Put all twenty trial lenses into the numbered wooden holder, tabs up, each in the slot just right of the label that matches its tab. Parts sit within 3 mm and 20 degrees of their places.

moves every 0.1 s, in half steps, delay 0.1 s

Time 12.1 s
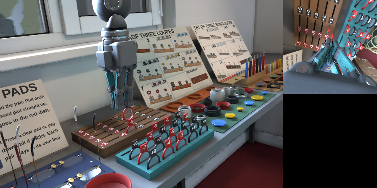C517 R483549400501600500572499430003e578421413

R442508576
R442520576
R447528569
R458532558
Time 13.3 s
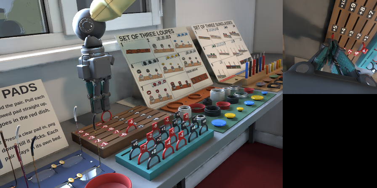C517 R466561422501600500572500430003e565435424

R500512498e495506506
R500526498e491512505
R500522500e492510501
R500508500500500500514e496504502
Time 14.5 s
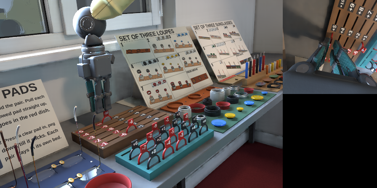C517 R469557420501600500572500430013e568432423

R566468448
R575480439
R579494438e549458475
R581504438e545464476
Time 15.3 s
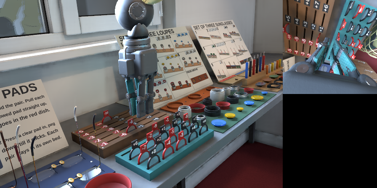C517 R499556397500600501572501431013e585417411

R515540488
R504550496
R500536500
R500512500
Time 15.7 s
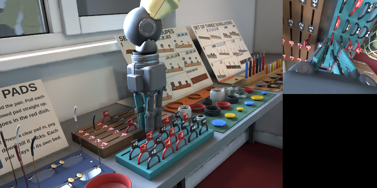C517 R503565394501600501572500430013e581417409

hold
hold
hold
hold
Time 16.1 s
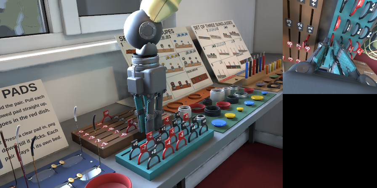C517 R502566394501600501572500430013e580418409

R500498500
hold
R500498500
hold
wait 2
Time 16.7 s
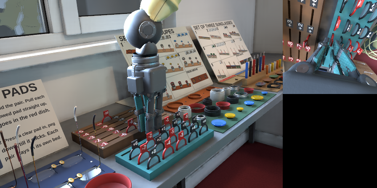C517 R503565395501600501572500430013e580418409

R500500500500500500487
hold
hold
hold
hold
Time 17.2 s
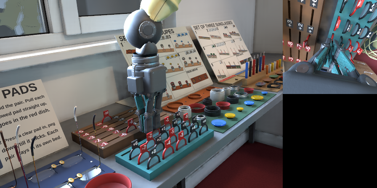C517 R503565395501600501572500430003e580418409

hold
R500496500
R500488500
R500478500
R500466498
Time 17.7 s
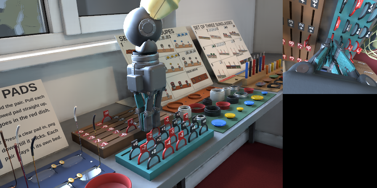C517 R502563395500600501572500430003e581418409

R487452507
R467440525
R446444541
R428460553
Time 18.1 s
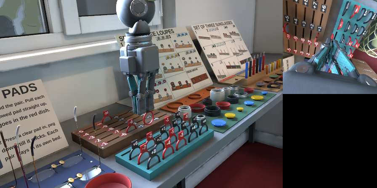C517 R497552398500600501572500430003e587416411

R417480560
R413500563
R422514558
R435524550
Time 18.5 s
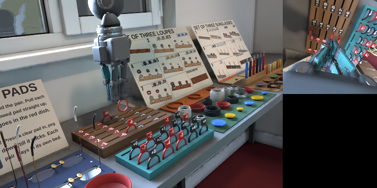C517 R479549411501600500572499431003e579422417

R456534534
R480546514
R496544502
R500534498
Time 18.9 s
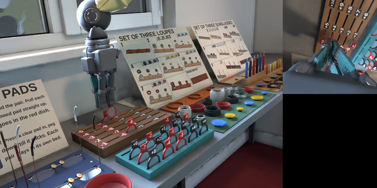C517 R471558417501600501572500431003e569431421

R502518500
hold
R500502500
hold
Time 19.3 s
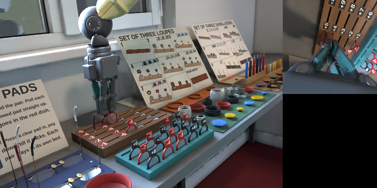C517 R472560417501600501572500431003e568431421

hold
R500514500
R500526500
R500522500
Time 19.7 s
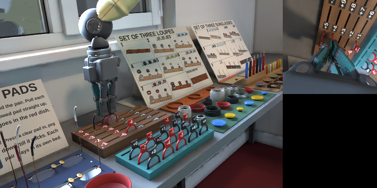C517 R472562417501600501572500431003e567432421

R500508500500500500514
R500500498500500502507
hold
R500500500
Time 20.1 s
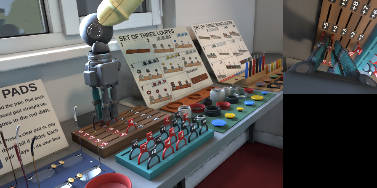C517 R472565417500600501572500430013e566433422

R500496500
R500476500
R504456498
R527454489e538472498
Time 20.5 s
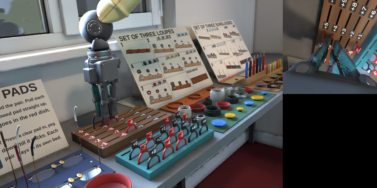C517 R472560417500600501572500430013e568431421

R554464479e551464495
R573476471e557460490
R582488468e558462486
R584498468e556466486
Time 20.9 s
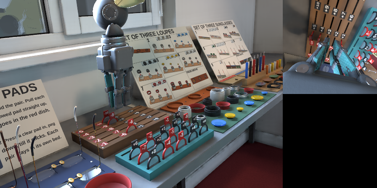C517 R484554412500600501572501430013e578424420

R586504469500500498500e552470487
R586510469
R579514470
R561516478
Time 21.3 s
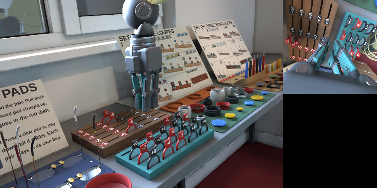C517 R506556405500600501572501430013e592416415

R540518486
R519536494
R504550498
R498536500
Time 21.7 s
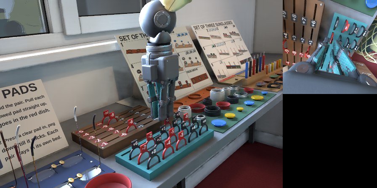C517 R511562403500600501572501430013e592415414

hold
hold
hold
hold
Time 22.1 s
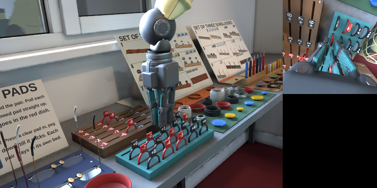C517 R511565403501600501572500430013e588417414

R500500498500500500487
hold
hold
hold
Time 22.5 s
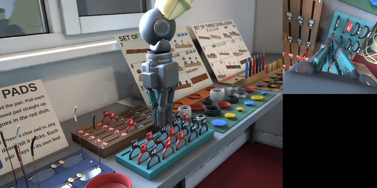C517 R511565403500600501572500430003e588417414

hold
R500492500
R500484500
R500472500
R494464497
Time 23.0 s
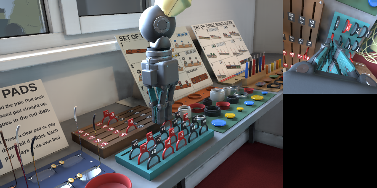C517 R511562403500600501572500430003e591416414

R467468489
R434478477
R415486471
R413490471
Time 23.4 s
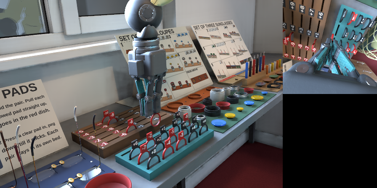C517 R498556399501600501572500430003e585417412

R413490471
R413492471
R422500474
R438506478
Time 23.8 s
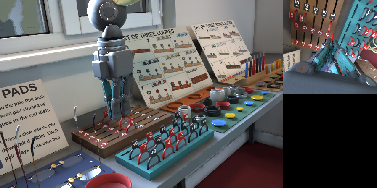C517 R482555393501600501572500430003e575421409

R467514489
R490522497
R500524500
R502520500
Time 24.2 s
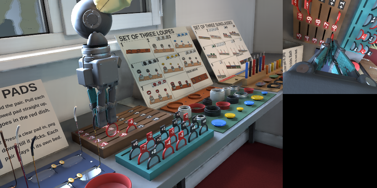C517 R475559391501600501572500430003e567425406

R500512500
hold
hold
hold
R502514500
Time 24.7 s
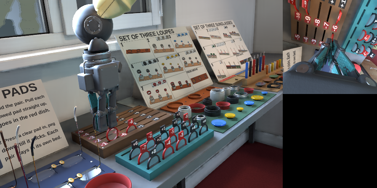C517 R475561391500600501572500430003e565426406

R502526500
R500522500
R500508500500500500514
R500502500500500500507
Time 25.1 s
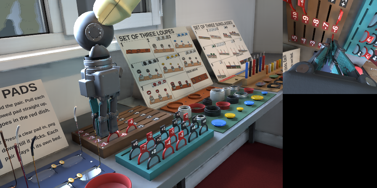C517 R475565391501600501572500430003e563427406

hold
hold
R500494498
R500476498
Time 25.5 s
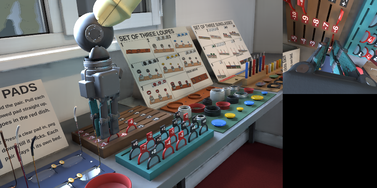C517 R475565391501600501572500430013e563427406

R506458503
R533460515
R561472528
R579486536
